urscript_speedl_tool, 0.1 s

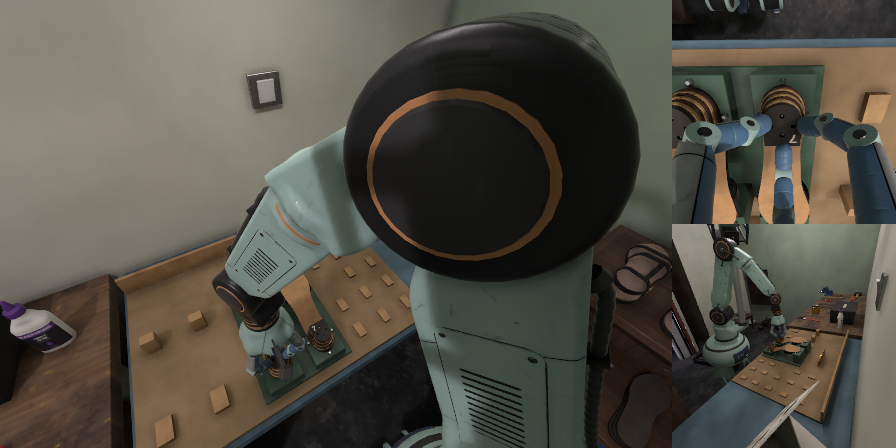R -124 582 239, 0 100 0, -100 0 -1, 27, tips 0 -22 145, 18 13 144, -18 10 145. Base. Camera 676, 0 68 73, 100 0 0

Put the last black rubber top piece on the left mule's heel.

speedl(in_tool([0.000, 0.000, 0.000, 0.00, 0.00, 0.00]), a=5)
rq_move(163)
set_thumb([0.000, -0.028, 0.003])
set_index([0.033, 0.020, 0.003])
set_middle([-0.027, 0.018, 0.004])
set_base([0.000, 0.000, 0.00])
